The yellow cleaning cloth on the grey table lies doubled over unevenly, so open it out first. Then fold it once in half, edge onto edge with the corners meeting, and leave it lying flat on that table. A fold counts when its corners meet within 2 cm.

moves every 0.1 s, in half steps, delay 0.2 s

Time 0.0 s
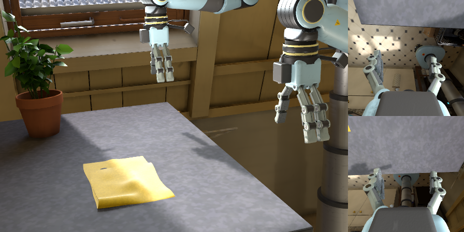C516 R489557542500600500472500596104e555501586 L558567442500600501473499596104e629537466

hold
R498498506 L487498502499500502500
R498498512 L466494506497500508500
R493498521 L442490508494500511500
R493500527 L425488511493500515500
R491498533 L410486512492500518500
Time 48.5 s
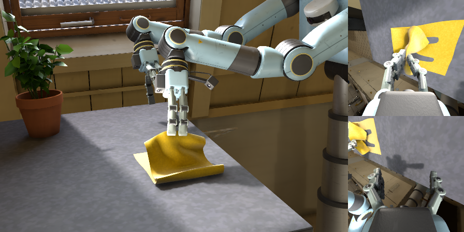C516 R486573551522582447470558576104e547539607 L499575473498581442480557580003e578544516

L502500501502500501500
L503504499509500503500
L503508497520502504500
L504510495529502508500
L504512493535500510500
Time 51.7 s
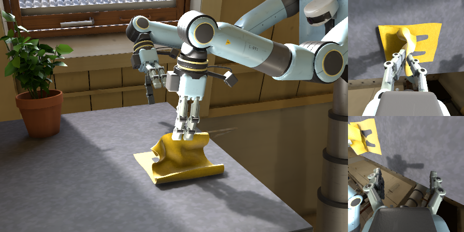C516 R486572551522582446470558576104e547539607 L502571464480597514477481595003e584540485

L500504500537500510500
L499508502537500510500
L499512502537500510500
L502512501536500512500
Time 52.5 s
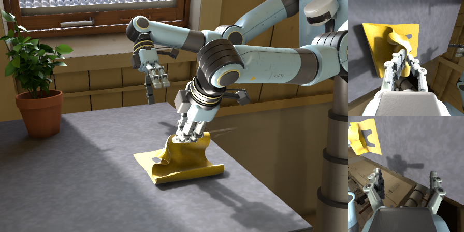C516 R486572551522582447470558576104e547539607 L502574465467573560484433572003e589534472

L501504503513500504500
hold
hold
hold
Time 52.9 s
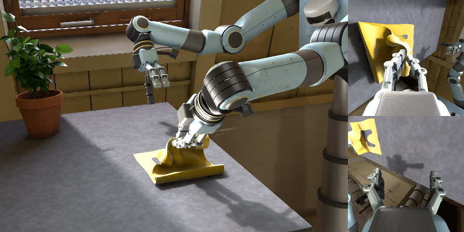C516 R486572551522582447470558576104e547539607 L502575465465564568486425564003e588530471

L500506500497500508500
L499512502494500517500
L503518505492500525500
L502520507492500529500
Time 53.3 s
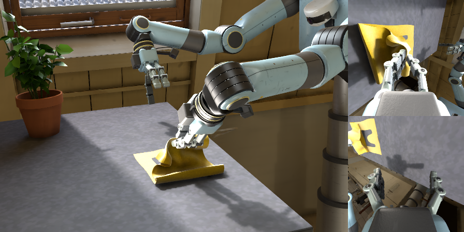C516 R486572551522582447470558576104e547539607 L502576465463564567489425566003e589531471

L503522511495500521500
L504524514499500510500
L504522514501502504500
L504520512
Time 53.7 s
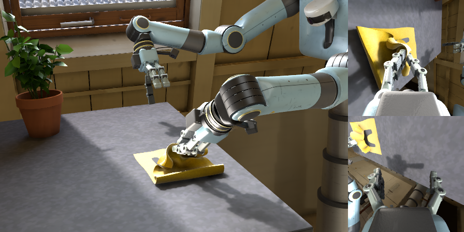C516 R486572551522582447470558576104e547539607 L502581467452560564501428569003e598547472

L503510505
hold
hold
L502500501
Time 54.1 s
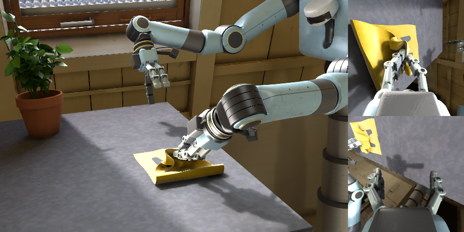C516 R486572551522582447470558576104e547539607 L503584468452560564502428569003e598548473

L502498501
L502490494506500496500
L501482490511500491500
L501474485515500488500
L499474483515500488500
L498476480514500490500
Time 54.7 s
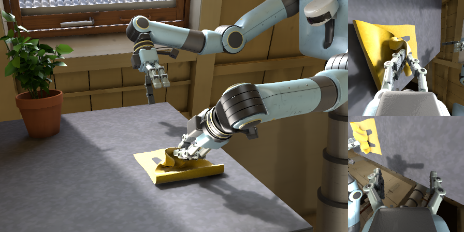C516 R486572551522582447470558576104e547539607 L503582467455558567499424565003e595542471

L502480488511500491500
L503486497506500494500e477440492
L504494501e486472497
hold
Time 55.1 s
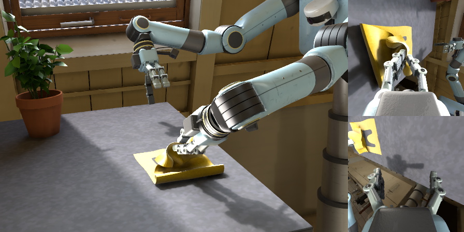C516 R486572551522582447470558576104e547539607 L503577464459555573493418557003e588526468

hold
hold
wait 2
L501502496492504499500e504510501
L503506491479508499500
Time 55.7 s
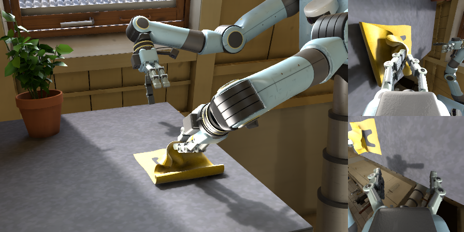C516 R486572551522582447470558576104e547539607 L503577464459555573493418557003e587525468

L506508487473512499500
L506508487471512499500
L506510487469512498500
L504510487469512498500
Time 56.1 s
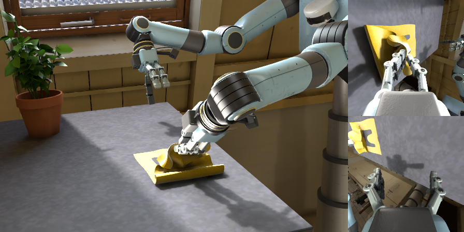C516 R486572551522582447470558576104e547539607 L503578462464565567497428569003e589530470

L504508487473510499500
L503506491477510499500
L504504495485506499500
hold
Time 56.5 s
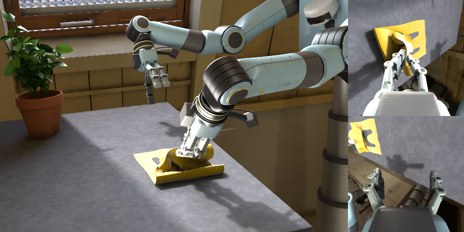C516 R486572551522582447470558576104e547540607 L504581459469578554502444583003e589533471

hold
hold
L500498500500500500515
hold
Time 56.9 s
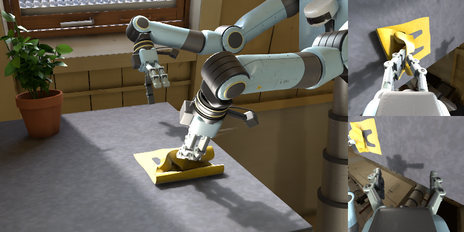C516 R486572551522582447470558576104e547540607 L505581458470581551503447585003e589534472

hold
hold
hold
hold
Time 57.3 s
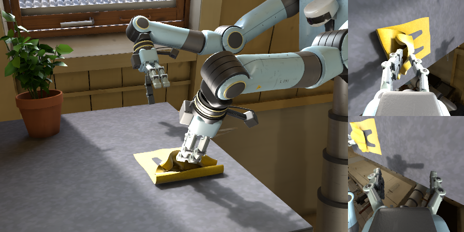C516 R486572551522582447470558576104e547540607 L504581458471581551503447585018e589534472

L503492497
L508478488
L512470483496498499504
L511470487487494494500
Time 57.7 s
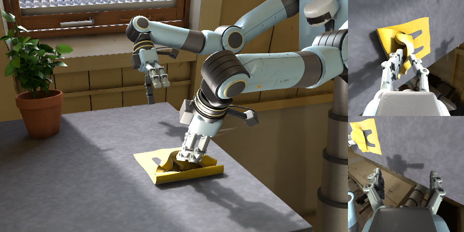C516 R486572551522582447470558576104e547540607 L505579457471581551503447585018e589533471

L506480494480490489510
L499488502477488488500
L497494508473486487507
L497496509472484484500
